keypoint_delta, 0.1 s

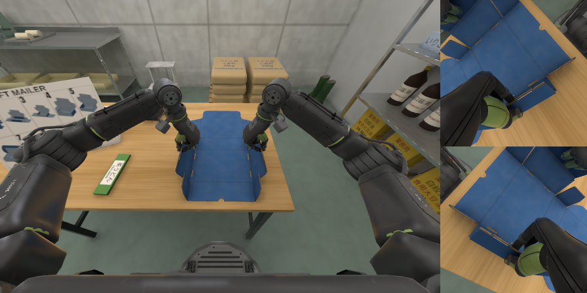R 152 426 360, 46 89 -1, -89 46 2, 0, tips 16 36 124, 17 47 123, 7 46 63, -10 43 56, -22 42 51. L -143 428 360, -47 88 0, -88 -47 0, 0, tips 15 -37 125, 17 -48 124, 6 -47 64, -10 -43 56, -22 -42 51. Base. Head 0 49. Camera 537, 0 75 66, 100 0 0

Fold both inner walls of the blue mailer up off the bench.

R466497501502499500502500499t507543474i507470479m500499499r500500500l500500500 L534497500500500499500500499t505456473i508533477m500502500r500500500l500500500 B500500500
